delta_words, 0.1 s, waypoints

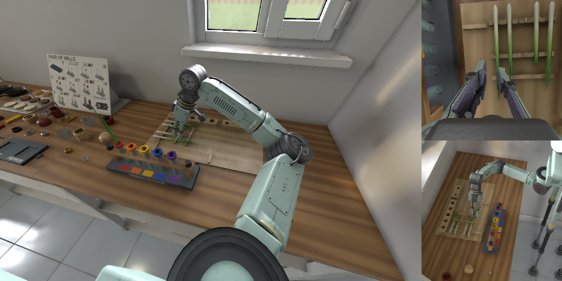R -135 410 462, -33 94 6, 29 4 96, 20. Base. Camera 502, 0 71 71, 100 0 0

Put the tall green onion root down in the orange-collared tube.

R right 11 down 15 away 10 tipaway 2 ccw 3 B500500500
